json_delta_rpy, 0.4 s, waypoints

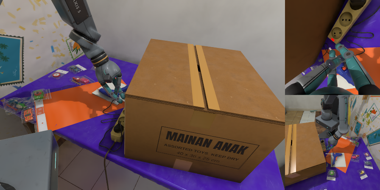R 416 328 84, 41 -29 -87, -71 50 -50, 26, tips 0 31 132, 11 11 154, -14 7 155. Camera 283 -154 480, 33 72 -61, 93 -36 7

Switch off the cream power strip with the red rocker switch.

{"arm": {"position": {"x": 0.1, "y": 0.3, "z": 0.0}, "grip": 0.04, "thumb": {"thumb_x": 0.0, "thumb_y": -31.7, "thumb_z": 16.4}, "index": {"index_x": 4.9, "index_y": -2.1, "index_z": -43.0}, "middle": {"middle_x": -1.0, "middle_y": 1.2, "middle_z": -43.6}}}
